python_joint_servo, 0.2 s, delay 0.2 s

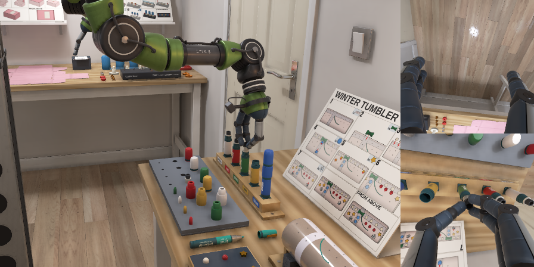R joints -4 12 75 -29 -85 -92, 540 -216 117, -2 19 -98, -14 97 19, 3, tips 0 -10 145, 12 10 146, -12 9 146. L joints 65 32 64 -38 -110 -74, 253 741 238, 0 0 -100, -100 0 0, 126, tips 0 75 145, 12 -74 147, -12 -74 147. Torso joints 841. Base. Camera 22 -1178 519, 34 88 -33, 93 -36 2
right.servo_j([-0.066, 0.208, 1.302, -0.509, -1.477, -1.599])
right.gripper.move(0.003)
right.move_thumb(0.000, -0.010, 0.145)
right.move_index(0.012, 0.010, 0.146)
right.move_middle(-0.012, 0.009, 0.146)
left.servo_j([1.135, 0.550, 1.116, -0.669, -1.922, -1.290])
left.gripper.move(0.126)
left.move_thumb(0.000, 0.075, 0.145)
left.move_index(0.012, -0.074, 0.147)
left.move_middle(-0.012, -0.074, 0.147)
torso.move(0.841)
base.move(0.000, 0.000, 0.000)

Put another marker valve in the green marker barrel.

right.servo_j([-0.064, 0.208, 1.293, -0.509, -1.467, -1.597])
right.gripper.move(0.000)
right.move_thumb(0.000, -0.005, 0.143)
right.move_index(0.012, 0.002, 0.142)
right.move_middle(-0.012, 0.002, 0.143)
